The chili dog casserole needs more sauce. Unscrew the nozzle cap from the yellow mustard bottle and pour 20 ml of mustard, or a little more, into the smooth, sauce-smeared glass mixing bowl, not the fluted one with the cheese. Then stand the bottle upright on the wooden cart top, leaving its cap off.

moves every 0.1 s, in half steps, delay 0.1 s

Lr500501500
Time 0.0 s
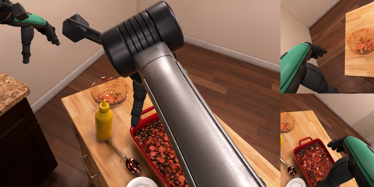C546 R511575317500600500544500590096t515488623i521606624m504606625r487607622l472604602e520528211 L433591376500600500456500410096t515512623i521394624m504394625r487393622l472396602e353591341

R511510496505502503500t500506501i500494501m500494500r500494500l500496502 L505506498498500495500t500496501i500505501m500505500r500505500l500503502
R526524493515504505500t500511501i500489501m500488500r500488500l500491504 L514518494495498488500r500505500
R543540490523506507500t500512501i500488501m500488500r500488500 L523528489492498480500t500496501r500504500l500503502
R555552487530508511500t500512500i500488500m500488500r500488500 L530534484492498476500t500494501i500503500m500500501
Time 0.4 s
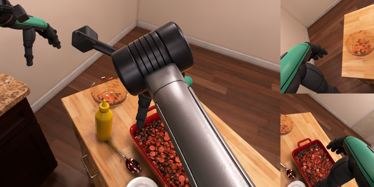C546 R516580316497600509546493588081t515498624i521595626m504596625r488596622l472597606e524534205 L436595375508600497457501410094t515508624i521399625m504398625r488398622l472399604e352594340

R559558484533512514500t500512500i500489500m500488500r500488500l501495503 L533538483489498472500t500499500i500500501m500501500
R555558483533514514500t500507500i500497500m500498500r500494500l501493503 L537542483488496470500i500499500
R546554489531514513500t501521499i500490500m500494500r500496500l500491503e530624452 L535542484488496470500
R534548499528516511500t500501500i500500499m500499500r500498500l500494501e506564461 L532540485490498471500
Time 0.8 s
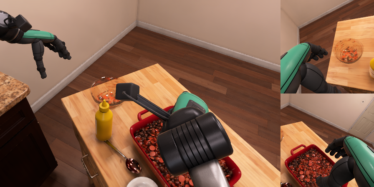C546 R526590314489594531555479581063t515509624i521586626m504588625r488586622l473591609e532553196 L444602371526596490459502409092t515506624i521400626m504399625r488399622l472399604e350601338

R527540500525518512500t501513498i500492499m500494499 L529540486489498472500
R522536500523522516500t499492500i500502500m500499500 L529544486489496472500
R519532503520524519500 L532544485488496470500
R512524508517528520500 L535544484489498468500
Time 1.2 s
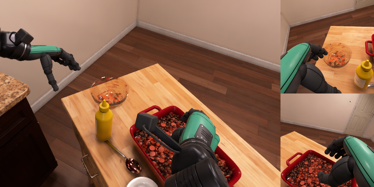C546 R532599315484584552570472566054t515513624i521582625m504584625r488584622l473586609e531562189 L452612368549586483462503408093t515507624i521399625m504399625r488399622l472399604e346612332

R501514512514530520500t500497500 L534544486489498468500
R489504517510532521500 L531544486488496470500
R476496522505532522500 L527544486486496469500
R469486527500532522500 L524544487488496470500
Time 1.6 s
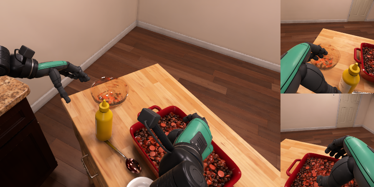C546 R531601318485578561585478549058t515510624i521583625m504584625r488584622l473586609e535569192 L459620365565573478464504407093t515507624i521399625m504399625r488399622l472399604e345619327

R464480527497532523500e523646612 L521542490488496470500
R457474528493530523500e508618638 L520540492488496470500
R449470531491530522500e500572649 L517542493489498468500
R446468533489530522500e495522645 L514540494489498468500e494528463
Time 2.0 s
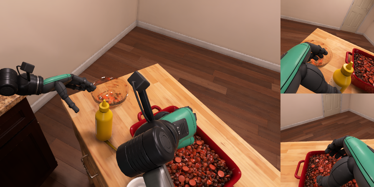C546 R522595325486576563597497525058t515510624i521583625m504584625r488584622l473586609e539599221 L465629362581552474467504406093t515507624i521399625m504399625r488399622l472399604e343630317

R446466533489530522500e491486632 L510540494486496469500e496526467
R446462533490528524500e487462616 L510536494486496469500
R446466532490528524500e484442601 L508540493488496470500
R447466530489528522500e490410575 L509538495488498470500
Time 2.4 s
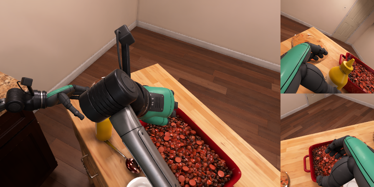C546 R511589331486578561599513506058t515510624i521583625m504584625r488584622l473586609e537596241 L467636361591532472470502405093t515507624i521399625m504399625r488399622l472399604e342634312

R449464531489528522500e488386556 L509536495488498470500
R452466530490528524500e480390546 L508534497489496472500
R454466526491528522500e472406542 L504530500490496475500e496484518
R461472521493524519500e472430535 L504528502492496480500e501452552
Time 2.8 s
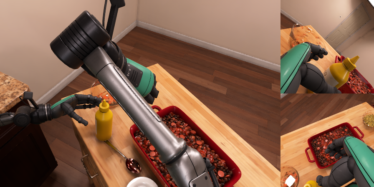C546 R500581338486581557593530480058t515510624i521583625m504584625r488584622l473586609e532570258 L469643361596509473473501404093t515507624i521399625m504399625r488399622l472399604e341632314

R472478515496516513500e478452522 L505522494494500481500
R487490509
R497498501499502502500 L502504496499500497500
R501498498 L501498498
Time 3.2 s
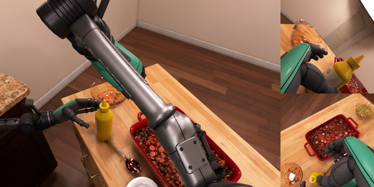C546 R496579341486581557590535473058t515510624i521583625m504584625r488584622l473586609e529564261 L470645360596500473473500404093t515507624i521399625m504399625r488399622l472399604e342626320

hold
hold
L508504493497502501500
L520508486497504501500
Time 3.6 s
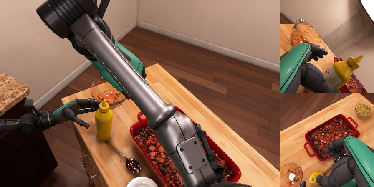C546 R496579340486581557589535472058t515510624i521583625m504584625r488584622l473586609e529564261 L470646359596500473473500404093t515507624i521399625m504399625r488399622l472399604e342626320

L539508479495506502500
L552508476494508504500
L559506480492510503500
L559504484491512505500
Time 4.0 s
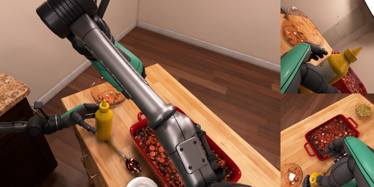C546 R496579340486581557590535473058t515510624i521583625m504584625r488584622l473586609e529564261 L479648355595500468468496405093t515507624i521399625m504399625r488399622l472399604e347629320

L551502487491510505500
L538502492492508503500
L520500496
L507498499499502502500
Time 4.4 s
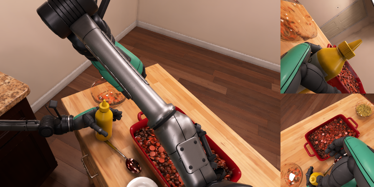C546 R496579340486581557590535473058t515510624i521583625m504584625r488584622l473586609e529564261 L489648353592499462462489408093t515507624i521399625m504399625r488399622l472399604e357626326

L500500500
hold
Lt500492500i500503500m500507500r500507500l501506503
Lt499478501i500513502m500517500r500518501l498509504
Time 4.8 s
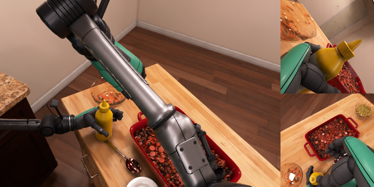C546 R496579340486581557590535473058t515510624i521583625m504584625r488584622l473586609e529564261 L489648353592500461462489408089t515505624i521400625m504401625r488401622l472401605e357626326

Lt499463500i501518502m499514501r498518501l496516506
Lt498471501i503518502m499517498r497517500l497516505
Lt499474499i502518500m500517497r499517498l498516504
Lt498471495i502518499m501516496r501517497l499516502
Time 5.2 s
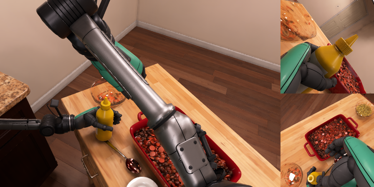C546 R496579340486581557590535473058t515510624i521583625m504584625r488584622l473586609e529564261 L489648353592500461462489408048t515481626i523417628m503420625r485421622l468414610e357626326

Lt496465492i503518498m501516494r502516496l500517502
Lt493464492i502517498m501515494r502515494
Lt494474495i501511499m501514492r502515493l500512501
Li500508500m501513492r502514493l500509501
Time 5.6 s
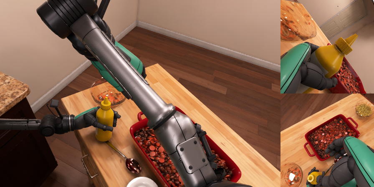C546 R496579340486581557590535473058t515510624i521583625m504584625r488584622l473586609e529564261 L489648353592500461462489408034t516481626i525424626m505440618r487440618l466420612e357626326

Lm500513491r502514492
hold
Lr501513493
R498500499499502502500 L498498499500500500500t496479497i500506500
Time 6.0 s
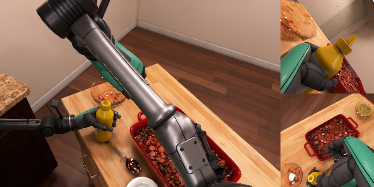C546 R496579340486581557590535473058t515510624i521583625m504584625r488584622l473586609e529564261 L489648353592500461462489408033t516482626i525424627m503443617r488442617l466422612e357626326

R498500499498518513500e494486504 L500486500502500501500l501506501
R498500499494536526500e488472505 L501472503504500502500
R500500500489558541500e486468506 L503452504506498501500t495478497m502509493
R501500498487576554500e483456503 L502440505510498503500l503506501
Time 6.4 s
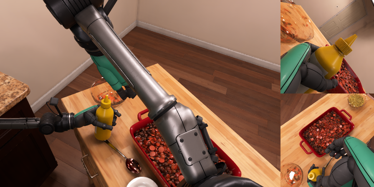C546 R496579340485581557577545456058t515510624i521583625m504584625r488584622l473586609e528561261 L489644353592501461462490408034t516483626i525424627m503444617r487444616l464422612e357627325

R499498497484584559500e484446492 L503432508517496506500e516562436
R499496497485586562500e486444484 L503430513522494509500
R501496498485586562500e496472485 L500444518523492512500
R503498499486586560500 L502452519526492511500
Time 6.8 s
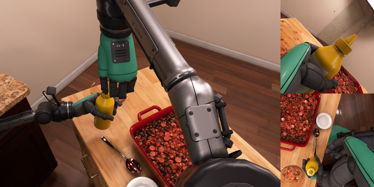C546 R496579340486581557513559420058t515510624i521583625m504584625r488584622l473586609e524551261 L490631355593511465465501406035t516484626i525425627m505444617r487444617l463421612e359637315

R502502501485586562500 L505468518526492511500
R502502501485586562500 L505478516524492510500
R501500498485584562500 L505480513524492510500
R502500496488584561500 L505482513526494511500
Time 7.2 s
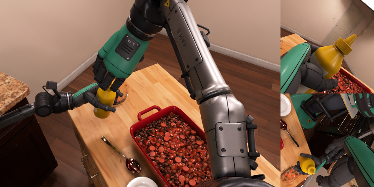C546 R496579341486581556440538430058t515510624i521583625m504584625r488584622l473586609e528554257 L490626360594524474470515406035t516484626i525425627m505444617r487444617l463421612e363639313

R502500496488586561500 L505482513526494511500
R499500497486584560500 L504482515526492511500
R499500497488570552500 L502482514526492511500
R500502500493554541500 L503484513526494511500
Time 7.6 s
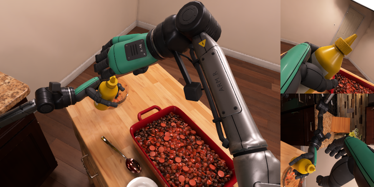C546 R496579340486582556402497480058t515510624i521583625m504584625r488584622l473586609e536562245 L491623363592535484473531409035t516484626i525425627m505444617r487444617l463421612e367639313

R499516511497530530500 L503486513524494510500
R500534522498508521500 L504488511521494508500
R499552538498496521500 L502490510516496508500
R501564547499494524500 L503490508513496506500
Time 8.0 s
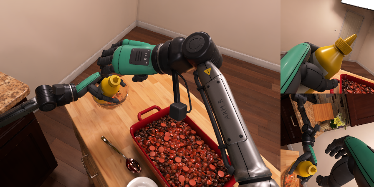C546 R496583343479580556403476498058t515510624i521583625m504584625r488584622l473586609e539567240 L492621366590542494474544414035t516484626i525425627m505444617r487444617l463421612e369639313

R500562545499494524500 L502494505509498504500
R501550534500496522500 L500496500
R498528517
R498510504
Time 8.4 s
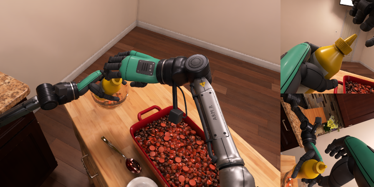C546 R495596352464576554409460495058t515510624i521583625m504584625r488584622l473586609e537577249 L492620367589545497474547416035t516484626i525425627m505444617r487444617l463421612e370638314

hold
R499498497500500500500
R496500503t500503500i500497500m500497500r500497500l500497500
R487506522496498500500t500505500i500495500m500495500r500495500l500494500 L501498503504502502500
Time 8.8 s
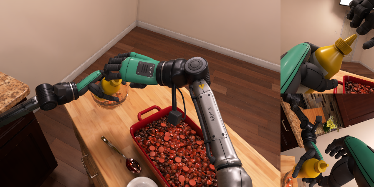C546 R495596352464576554409460495057t515511624i521583625m504583625r488583622l473585609e537577249 L492620367589545497474548416035t516484626i525425627m505444617r487444617l463421612e370638314

R477514538492498498500t500505500i500495500m500495500r500495500 L499496506508502502500
R475520537492498498500t500505500i500495500m500495500r500495500l500495500 L499496506508502502500
R480520526494498499500t500504500i500495500m500495500r500495500l500494500 L498498504506504501500
R490512511t500504500i500495500m500495500r500495500 L498496499504502502500
